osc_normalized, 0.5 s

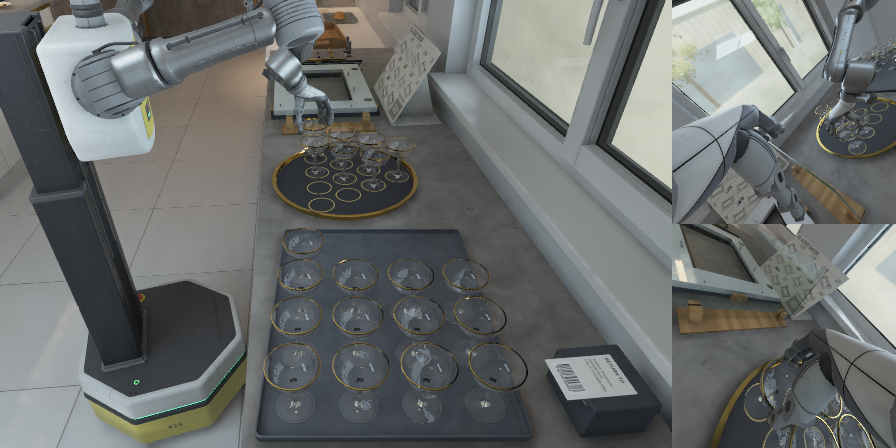R 584 69 121, 0 1 -100, 92 40 0, 76, tips 11 6 133, 25 96 135, 7 100 135, -11 98 131. L 517 348 384, 23 -21 -95, -71 63 -31, 104, tips 9 10 133, 25 -112 135, 6 -113 135, -11 -113 131. Base. Camera 227 -1237 704, 26 77 -58, 95 -32 0

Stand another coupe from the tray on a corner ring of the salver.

[0.006, -0.010, -0.046, 0.000, 0.000, 0.000, -0.17, -0.006, -0.004, 0.004, 0.000, 0.000, 0.000, 0.000, 0.000, 0.000, 0.000, 0.000, 0.000, 0.000, 0.000, 0.000, 0.000, 0.000, 0.000, -1.00, 0.000, 0.000, 0.000, 0.000, 0.000, 0.000, 0.000, 0.000, 0.000, 0.000, 0.000, 0.000, 0.000, 0.000, 0.000]
